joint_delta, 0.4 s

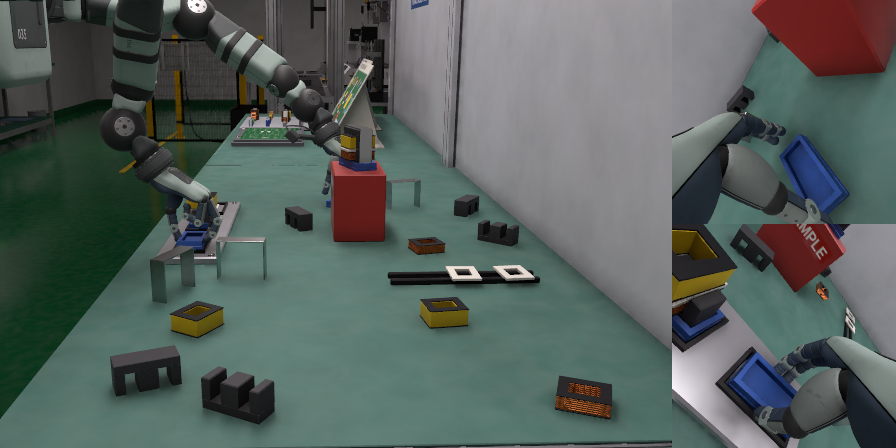R joints 98 7 39 122 55 52 22, 398 -99 31, 0 1 -100, 100 -1 0, 34, tips 12 16 104, 20 62 105, 5 63 105, -8 37 47. L joints 88 20 34 48 4 -15 -56, 673 216 32, 0 0 -100, -90 43 0, 81, tips 12 11 103, 20 -89 104, 5 -89 106, -9 -33 55. Torso joints 840. Base. Camera 576 -1198 342, 5 96 -26, 100 -5 1

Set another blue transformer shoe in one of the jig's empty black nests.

R498502497496492501492486t503522494i499489498m499489497r500500500 L495498500493498498500500t500500500i500500500m500500500r500500500 B500500500
